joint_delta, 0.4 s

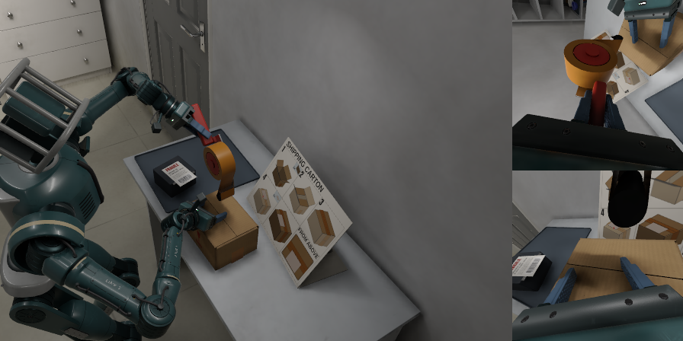R joints 67 37 -86 117 23 -44 56, 493 15 139, 63 60 -49, 69 -72 0, 80. L joints 95 47 -62 122 69 -78 -67, 486 101 388, 73 -38 -57, -26 62 -74, 22. Torso joints 354. Base. Camera 350 -1011 1327, 19 69 -70, 98 -22 5

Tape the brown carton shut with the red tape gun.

R502499498498506496499500 L597256420253503408438478 T499 B500500500
